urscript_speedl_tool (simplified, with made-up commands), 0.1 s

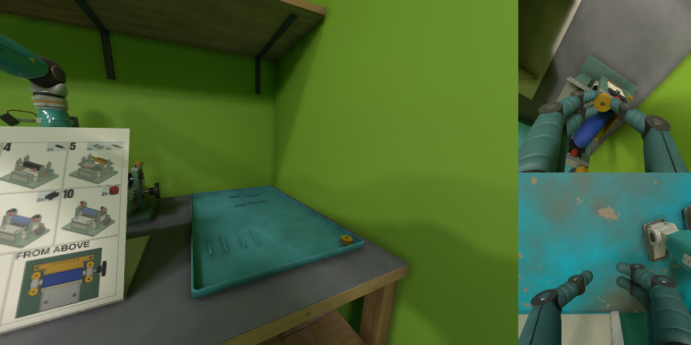R 99 698 -466, 0 100 0, -41 0 91, 33, tips 0 -26 146, 12 24 147, -12 24 147. L -536 72 472, 0 100 1, -81 0 59, 14, tips 0 15 144, 12 -17 146, -12 -15 145. Base. Head 46 11. Camera 1045, 0 19 98, 100 0 0

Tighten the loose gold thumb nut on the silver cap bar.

right: speedl(in_tool([0.000, 0.000, 0.000, 0.00, 0.00, 0.00]), a=5)
right: rq_move(188)
right: set_thumb([0.000, 0.000, 0.000])
right: set_index([0.000, 0.000, 0.000])
right: set_middle([0.000, 0.000, 0.000])
left: speedl(in_tool([-0.004, -0.003, 0.000, -0.01, 0.01, 2.16]), a=5)
left: rq_move(254)
left: set_thumb([0.000, 0.000, 0.000])
left: set_index([0.000, 0.000, 0.000])
left: set_middle([0.000, 0.000, 0.000])
set_base([0.000, 0.000, 0.00])
set_head([0.00, 0.00])
